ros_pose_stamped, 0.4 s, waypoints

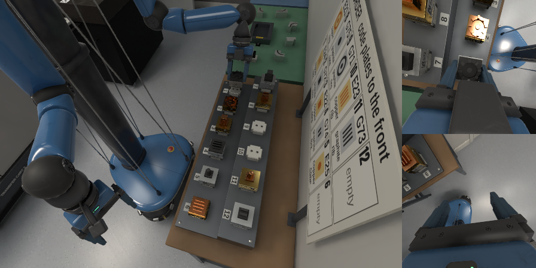R 343 -416 131, 20 -5 -98, -25 -97 0, 94. L 480 228 87, 5 -41 -91, -99 -11 0, 53. Base. Camera 622 -439 685, -25 50 -83, 93 36 -7
right_pose: {position: {x: 0.3427, y: -0.4161, z: 0.1312}, orientation: {x: 0.987, y: -0.125, z: 0.103, w: 0.014}}
right_gripper: {position: 0.0940}
left_pose: {position: {x: 0.4796, y: 0.2282, z: 0.0867}, orientation: {x: 0.727, y: -0.654, z: 0.157, w: 0.138}}
left_gripper: {position: 0.0526}
base: {forward: 0.0000, left: 0.0000, turn_left: 0.000}

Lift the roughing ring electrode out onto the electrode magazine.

right_pose: {position: {x: 0.3421, y: -0.4165, z: 0.1312}, orientation: {x: 0.987, y: -0.125, z: 0.103, w: 0.014}}
left_pose: {position: {x: 0.5151, y: 0.1752, z: 0.1522}, orientation: {x: 0.841, y: -0.499, z: 0.182, w: 0.107}}
left_gripper: {position: 0.0427}
base: {forward: 0.0000, left: -0.0002, turn_left: 0.000}
